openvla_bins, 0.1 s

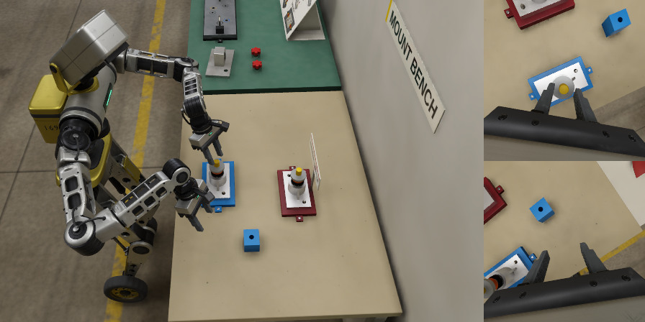R -115 174 1360, 30 69 65, -35 72 -60, 60. L -91 -13 1534, 28 75 60, -57 63 -53, 37. Base. Camera 1319, -1 -64 -76

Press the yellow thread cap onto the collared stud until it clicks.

128 128 128 128 128 128 139 120 115 128 128 128 128 87 128 128 128
